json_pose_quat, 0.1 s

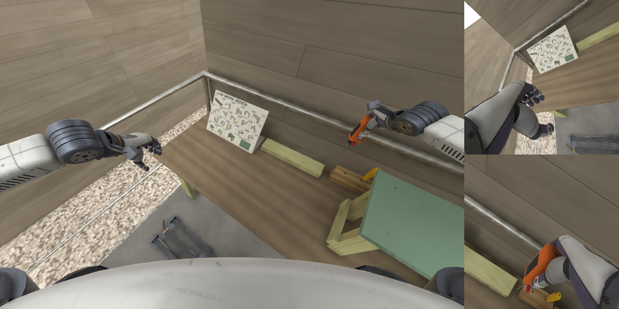R 593 -523 409, 23 6 -97, 85 -50 17, 37, tips 9 11 127, 20 63 127, -3 64 135, -10 41 57, -22 41 52. L 439 273 416, 0 0 -100, -96 27 0, 54, tips 15 -13 125, 21 -81 126, 4 -82 125, -13 -81 122, -27 -84 109. Base. Head 0 52. Camera 126 -1 844, 62 0 -79, 0 -100 0
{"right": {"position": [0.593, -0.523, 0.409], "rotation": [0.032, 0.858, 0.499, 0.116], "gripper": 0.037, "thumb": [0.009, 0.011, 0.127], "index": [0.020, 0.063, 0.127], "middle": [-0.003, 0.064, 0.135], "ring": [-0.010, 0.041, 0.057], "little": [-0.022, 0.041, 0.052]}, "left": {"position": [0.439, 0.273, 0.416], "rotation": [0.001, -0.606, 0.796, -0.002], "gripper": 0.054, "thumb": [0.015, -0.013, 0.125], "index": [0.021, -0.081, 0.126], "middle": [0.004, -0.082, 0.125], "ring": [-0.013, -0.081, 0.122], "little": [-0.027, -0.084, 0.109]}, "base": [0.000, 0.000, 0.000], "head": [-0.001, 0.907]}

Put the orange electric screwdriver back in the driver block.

{"right": {"position": [0.595, -0.564, 0.369], "rotation": [0.049, 0.907, 0.404, 0.109], "gripper": 0.023, "thumb": [0.012, 0.038, 0.126], "index": [0.020, 0.048, 0.122], "middle": [0.001, 0.048, 0.130], "ring": [-0.011, 0.041, 0.058], "little": [-0.021, 0.041, 0.052]}, "left": {"thumb": [0.016, -0.012, 0.125], "index": [0.022, -0.081, 0.126]}, "head": [-0.003, 0.907]}
